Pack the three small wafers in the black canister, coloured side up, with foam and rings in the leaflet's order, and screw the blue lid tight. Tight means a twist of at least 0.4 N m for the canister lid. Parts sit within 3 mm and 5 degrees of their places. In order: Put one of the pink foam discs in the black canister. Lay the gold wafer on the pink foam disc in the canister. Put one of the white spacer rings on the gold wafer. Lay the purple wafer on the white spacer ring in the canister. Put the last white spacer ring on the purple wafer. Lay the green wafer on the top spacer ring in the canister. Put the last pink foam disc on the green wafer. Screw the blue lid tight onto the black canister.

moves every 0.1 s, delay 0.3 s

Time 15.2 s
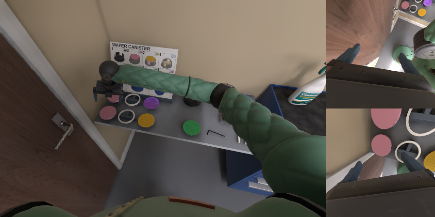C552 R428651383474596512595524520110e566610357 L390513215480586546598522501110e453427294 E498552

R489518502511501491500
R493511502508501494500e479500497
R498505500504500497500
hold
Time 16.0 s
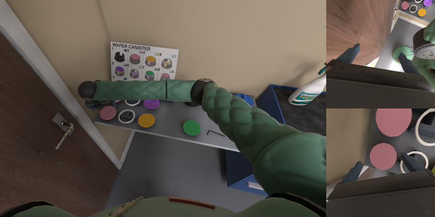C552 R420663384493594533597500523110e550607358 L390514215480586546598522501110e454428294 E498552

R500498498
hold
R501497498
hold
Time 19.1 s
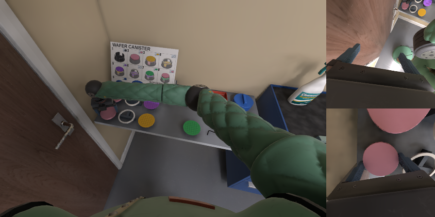C552 R421678385499600507598499522096e545612354 L390514215480586546598522501110e453428294 E498552

hold
R501486499503500501500e500500500
R502474499506500502500
R503461498511500503500
R508456497515500504500
R521460496515501507500e535489509
R537471494513501510500e553500504
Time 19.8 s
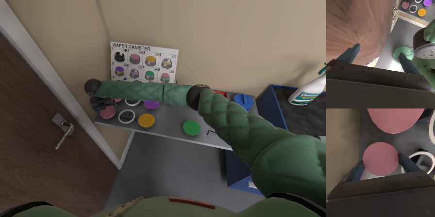C552 R422672385497599513598500522095e548610356 L390514215480586546598522501110e454427294 E498552

R548483494510501511500e565507499
R553490493508501511500e568509494
R555494494507501510500e568509490
R555495495506501509500e568508486
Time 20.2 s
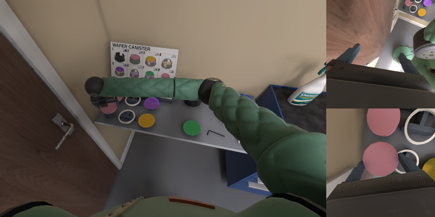C552 R435657383485593534597508521095e569608358 L390514215480586546598522501110e454428294 E498552

R554496497505501508500
R554496499505502506500
R556497502504503504500
R556497504504503502500
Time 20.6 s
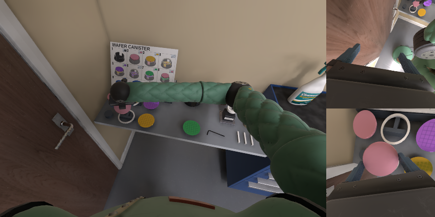C552 R453655381475587542596518521095e596610353 L390513215480586546598522501110e452427294 E498552

R558498508503503499500
R558499510502503498500
R558499513502504497500
R556499513501504496500
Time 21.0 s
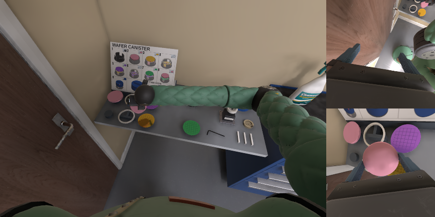C552 R476654382472583549596521519095e619608345 L390514215480586546598522501110e452428294 E498552

R556499514500504495500
R554499515498504496500
R554501518495504495500
R552501521493503495500
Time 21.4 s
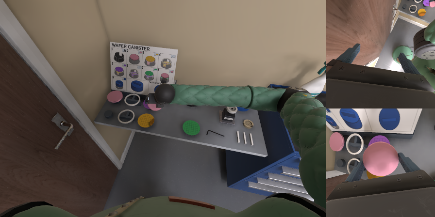C552 R500654387478583551598517514095e637601337 L390513215480586546598522501110e452428294 E498552

R551502523490503495500
R550503525488503495500
R548503527485503494500
R545503527484502494500
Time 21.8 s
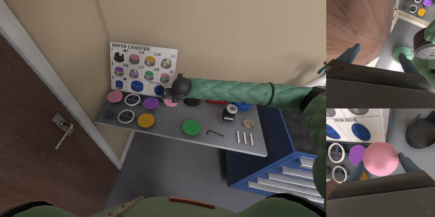C552 R522655395486588546599511508095e650593331 L390513215480586546598522501110e452428295 E498552

R546503529482502494500
R544504527483503495500
R536510523486503496500
R525518515490501497500
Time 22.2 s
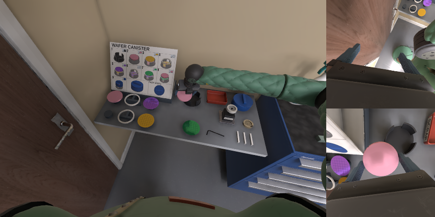C552 R542657406494596526600505503095e654586330 L389513215480586546598522501110e451428295 E498552

R513521507494500498500
R505519502
R500510499
R499502499
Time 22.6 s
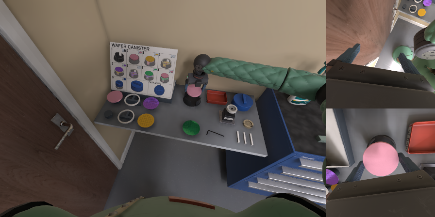C552 R556663415499600507600501500095e652586332 L389513215480586546598522501110e451427294 E498552

hold
hold
R499499499
hold
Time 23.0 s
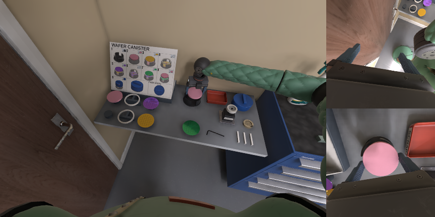C552 R557667415500600507600500500095e652587332 L389513215480586546598522501110e451427294 E498552

R498499499
R497499499
hold
hold
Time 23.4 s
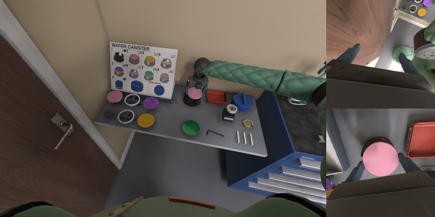C552 R557667415500600507600500500095e652587332 L389513215480586546598522501110e451427294 E498552

hold
R497500499
R495503499
R495506499
R497507499
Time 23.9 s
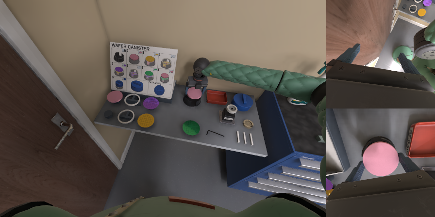C552 R556668415500600507600500500095e651587332 L389513215480586546598522501110e451427294 E498552

R498509499
R499510498
R500511498
R500512499
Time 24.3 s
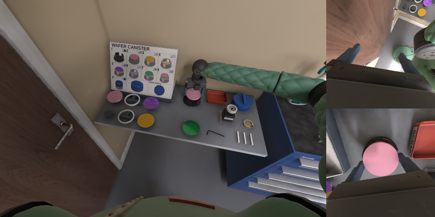C552 R555671415500600507600500500095e650589332 L389513215480586546598522501110e451427294 E498552

R499513500
R499514500
R499514499
R499512498
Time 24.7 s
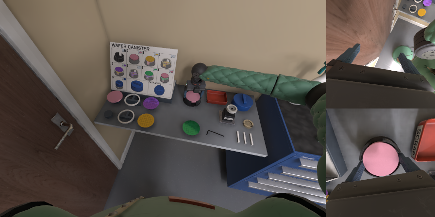C552 R555677415500600507600500500095e649592332 L389513215480586546598522501110e451427294 E498552

R499506499
hold
hold
R499498499
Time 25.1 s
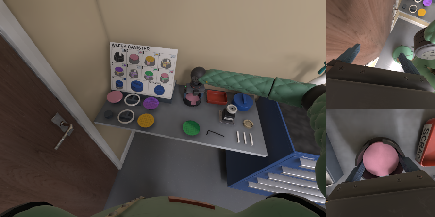C552 R555682415500600507600500500095e648594332 L389513215480586546598522501110e451427294 E498552

hold
hold
R499498499500500499515
hold
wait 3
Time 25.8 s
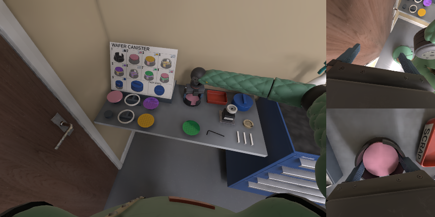C552 R555682415500600507600500500095e647594332 L389513215480586546598522501110e451427294 E498552

hold
R499492499
R499480499
R499464499
R499452498501500501500
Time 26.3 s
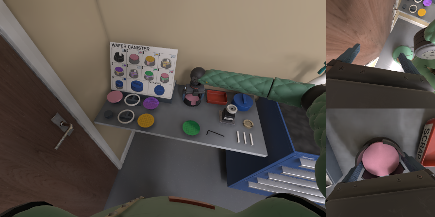C552 R555682415500600507600500500110e648594332 L389513215480586546598522501110e451427294 E498552

R492450495504499501500
R482456490510498502500
R471470486516498503500
R468482484518498503500
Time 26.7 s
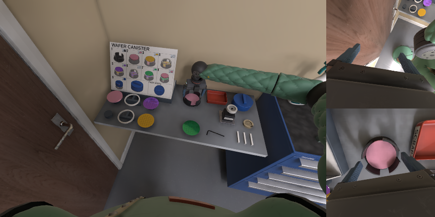C552 R555667415500600508600500500110e651587332 L389513215480586546598522501110e451427294 E498552

R465491482518497503500
R461493480519496504500
R455494476517496505500
R452495472513496504500
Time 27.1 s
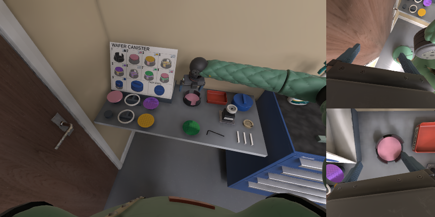C552 R544656410496595529600503503110e653587331 L389513215480586546598522501110e451427294 E498552

R449496469508495504500
R448498467503495503500
R450501468500495502500
R450505467498495500500
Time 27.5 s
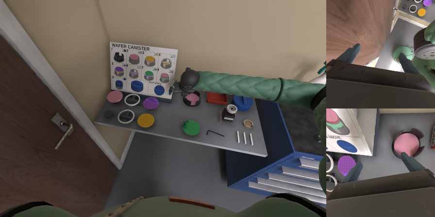C552 R525655400489586549599507510110e648594332 L389513215480586546598522501110e451428295 E498552

R450509466496495498500
R453512467494496496500
R455517467493497494500
R458520469492497493500
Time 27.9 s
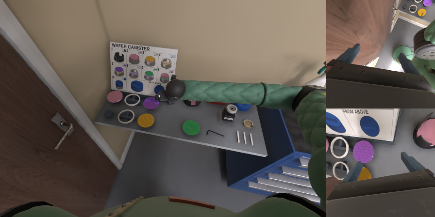C552 R505656387483586547598509517110e635601340 L389513215480586546598522501110e452428295 E498552

R464518473493498493500
R473513479494498494500
R485507488
R494502494498499499500
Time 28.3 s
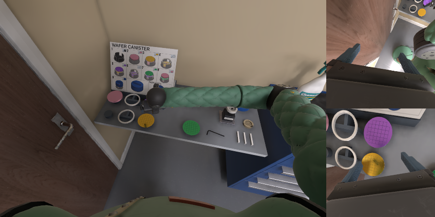C552 R487664375489592537598503521110e615607347 L390513215480586546598522501110e452428295 E498552

hold
R501498500500500500500
hold
R500501499499500499500
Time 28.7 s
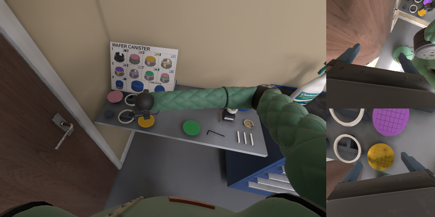C552 R481667371492594533597500523110e611608349 L390514215480586546598522501110e452427294 E498552

R500505499495500499500
R499509500491500498500
R498513500488500497500
R498515500487500497500
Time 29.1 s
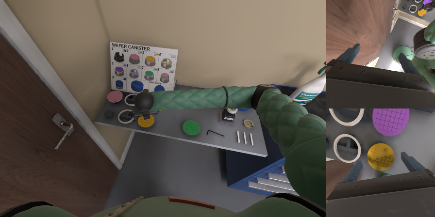C552 R481667371493595532597500523110e610608349 L390514215480586546598522501110e452428295 E498552

R498516500487500497500
R499515500490500497500
R499515499494500498500
R500511498497500499500e496509496
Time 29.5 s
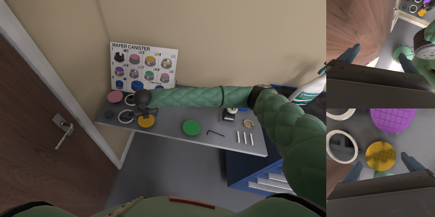C552 R480673371496599515597500523110e606610350 L390514215480586546598522501110e452428294 E498552

hold
R501500499
hold
R500499499500500500486
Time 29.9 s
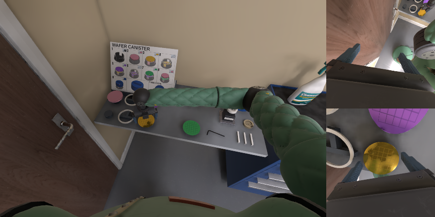C552 R480679371499600507597499523110e604613349 L390514215480586546598522501110e452427294 E498552

R500498499
hold
hold
hold
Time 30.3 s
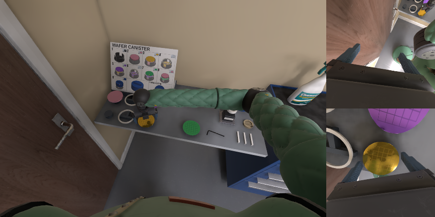C552 R480680371499600507597499523109e604613349 L390514215480586546598522501110e452427294 E498552

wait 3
R502498499
hold
hold
R501499499
hold
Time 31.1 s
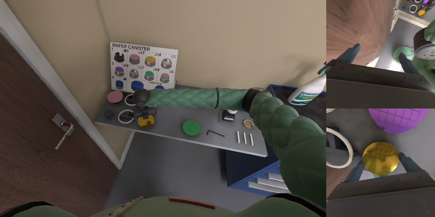C552 R480679371499600507597499523099e604612349 L390514215480586546598522501110e452427294 E498552

R501497499
R500486499503500501500
R501473499506500502500
R502460499511500503500
R506454501516500505500
R517458506518501507500
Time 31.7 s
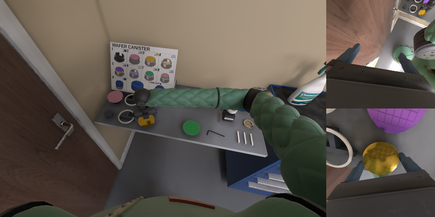C552 R480674371498599511597500523099e606610349 L390514215480586546598522501110e452427294 E498552

R530469513517502508500
R542480519516503510500e555494477
R550487524515503510500
R554493526512504508500
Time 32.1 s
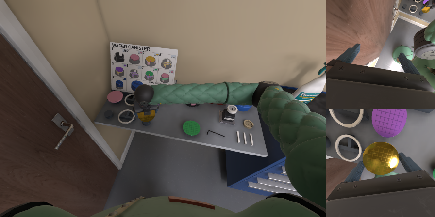C552 R485660373491595531598502522099e618603348 L390514215480586546598522501110e452427294 E498552

R552494527509504505500
R552496528506504502500
R550497529504505499500
R549499529501505497500
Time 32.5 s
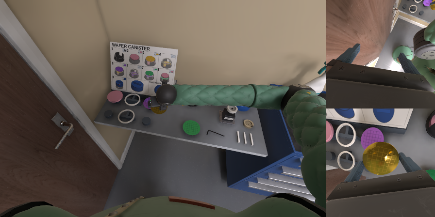C552 R505654383482585549598510518099e640599336 L390513215480586546598522501110e452428295 E498552

R548500529497505496500
R547502530492505496500
R545504529487505495500
R539506526483504495500
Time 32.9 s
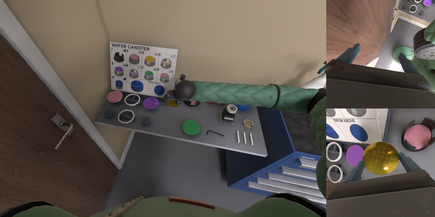C552 R526654395487584553599508512099e653593328 L389513215480586546598522501110e451428295 E498552

R531505522481503496500
R526504520481503497500
R525505519481503497500
R521512515483503497500
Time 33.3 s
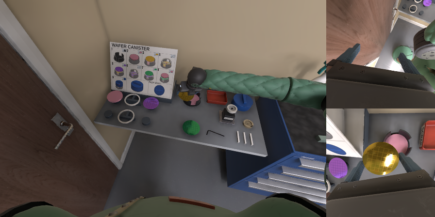C552 R544657406495593536600504505099e656586328 L389513215480586546598522501110e451428295 E498552

R516519511487502497500
R509522506493501498500
R503519501
R500511499
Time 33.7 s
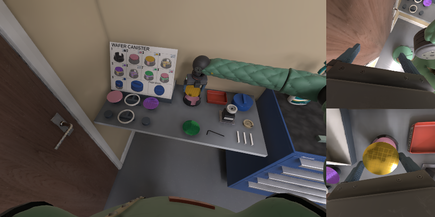C552 R554661414499599511600501500099e652585332 L389513215480586546598522501110e451427294 E498552

R499503499500500500500
hold
hold
hold
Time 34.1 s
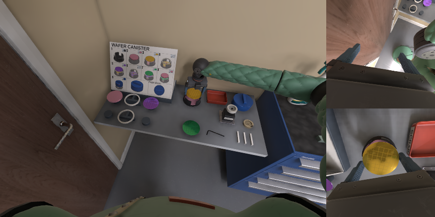C552 R556668415500600507600500500099e651587332 L389513215480586546598522501110e451427294 E498552

hold
R498498499
hold
hold
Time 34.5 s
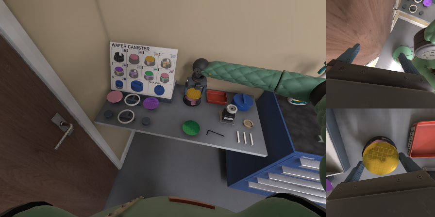C552 R556668415500600507600500500099e651587332 L389513215480586546598522501110e451427294 E498552

hold
R498501499
R498504499
R499507499
R500508499
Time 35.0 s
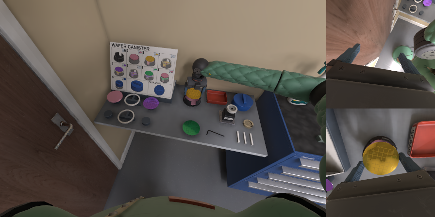C552 R555669415500600507600500500099e650588333 L389513215480586546598522501110e451427294 E498552

R499508499
R499508499
R499510499
R500513499
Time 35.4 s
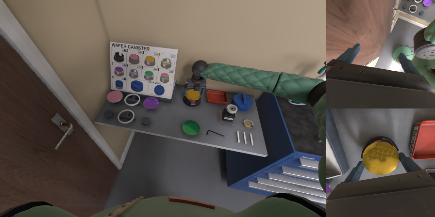C552 R555672415500600507600500500099e650589332 L389513215480586546598522501110e451427294 E498552

R499514499
R499512499
R499507499
hold
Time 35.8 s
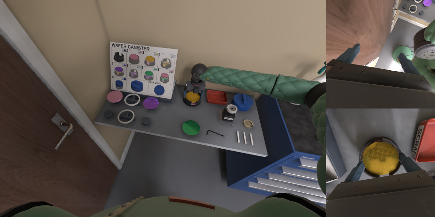C552 R555678415500600507600500500099e649592332 L389513215480586546598522501110e451427294 E498552

hold
hold
R499499499500500499511
hold
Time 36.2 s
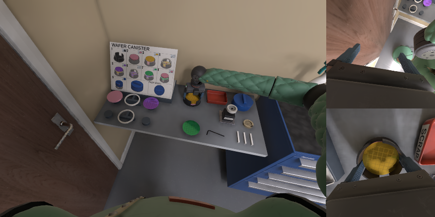C552 R555680415500600507600500500099e648593332 L389513215480586546598522501110e451427294 E498552

hold
hold
R499491499
R499480499
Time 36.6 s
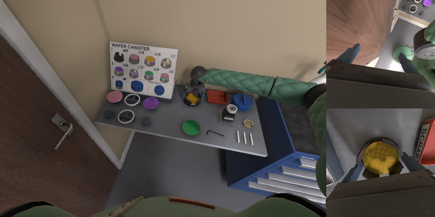C552 R555680415500600507600500500110e648593332 L389513215480586546598522501110e451427294 E498552

R499466499
R498454498501500501500
R490451495505499502500
R477462488511498503500
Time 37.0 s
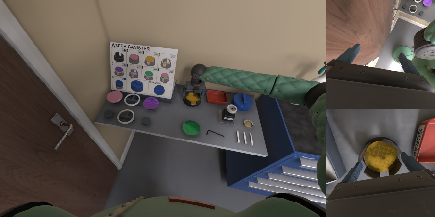C552 R555674415500600507600500500110e649590332 L389513215480586546598522501110e451427294 E498552

R467474484516498503500
R464486482517498504500
R460492480518497504500
R457494479519497505500
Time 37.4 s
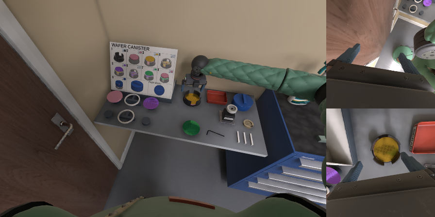C552 R547658412497598521600503502110e653585331 L389513215480586546598522501110e451427294 E498552

R453494478517497505500
R449494477514497505500
R447495477511496505500
R447497477507496504500
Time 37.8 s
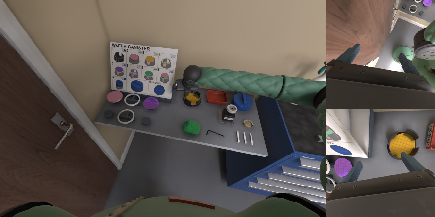C552 R530655404489589545599508507110e651591331 L389513215480586546598522501110e451428295 E498552

R445498477503496504500
R445499477500495503500
R446501478498495502500
R445502479497496501500
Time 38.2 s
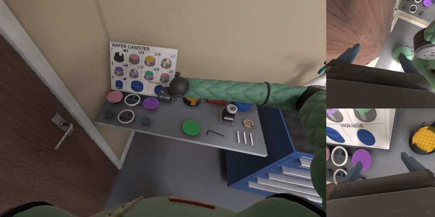C552 R508654395482583553598513514110e640599337 L389513215480586546598522501110e451428295 E498552

R446504481497497499500
R446507482496497497500
R447509483495497495500
R447512483494498493500
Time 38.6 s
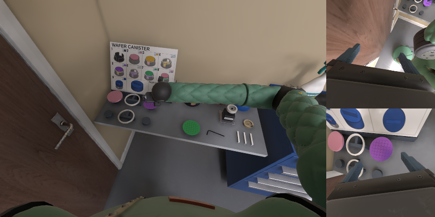C552 R486656387478584549597515519110e622605345 L390513215480586546598522501110e452428295 E498552

R450514485493498492500
R451515486492498491500
R460513489494499492500
R470509491495499493500
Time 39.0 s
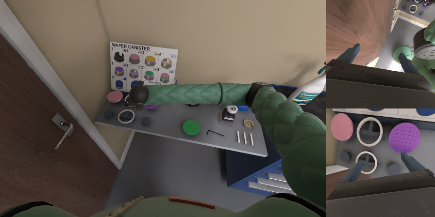C552 R464661381484590541597508521110e598608353 L390513215480586546598522501110e452428294 E498552

R483504494
hold
R501499499500500500500
hold
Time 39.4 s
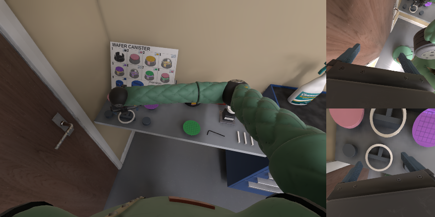C552 R451666378492594534597500522110e581608357 L390514215480586546598521501110e453427294 E498552

hold
hold
hold
R502499499
